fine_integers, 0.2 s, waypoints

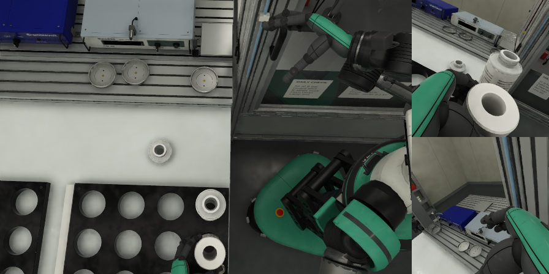R 446 121 1453, 41 73 -55, 90 -42 11, 96, tips 15 -12 123, 21 106 124, 4 106 125, -13 107 122, -28 104 102. L 245 507 1108, -10 -82 -57, -99 12 -1, 80, tips 15 4 124, 21 -92 126, 4 -89 125, -13 -88 122, -28 -91 108. Camera 300 455 2061, 18 -17 -97, -68 -73 0
44607,12125,145291,-20224,-13714,-11738,9600,1495,-1195,12309,2112,10563,12425,395,10617,12531,-1255,10667,12163,-2814,10435,10223,24456,50678,110835,15204,-17263,8037,7991,1483,448,12431,2070,-9151,12579,411,-8934,12550,-1253,-8847,12181,-2778,-9121,10847

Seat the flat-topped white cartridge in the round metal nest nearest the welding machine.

44615,12122,145285,-20220,-13709,-11746,9600,1493,-1193,12310,2113,10562,12425,394,10616,12531,-1256,10666,12164,-2815,10434,10224,24445,50693,110824,15203,-17264,8035,6176,1683,-3052,12331,2070,-8251,12679,411,-9134,12550,-1253,-8942,12182,-2779,-9111,10840
